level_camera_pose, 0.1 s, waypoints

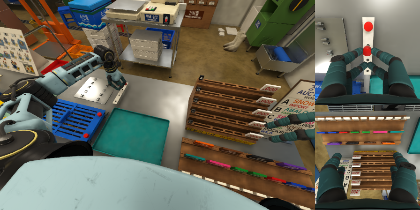R 359 262 70, 0 100 0, -97 0 25, 112, tips 19 -66 131, 19 66 131, -19 66 131, -19 -66 131. L -247 506 462, 0 100 0, 97 0 -25, 15, tips 19 14 131, 19 -16 131, -19 -6 128, -19 7 128. Base. Camera 574, 0 84 54, 100 0 0
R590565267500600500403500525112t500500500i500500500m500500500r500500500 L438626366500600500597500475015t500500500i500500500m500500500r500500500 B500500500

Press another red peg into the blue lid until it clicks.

L433615363500600500597500474000t500491497i500515494m500506497r500495497
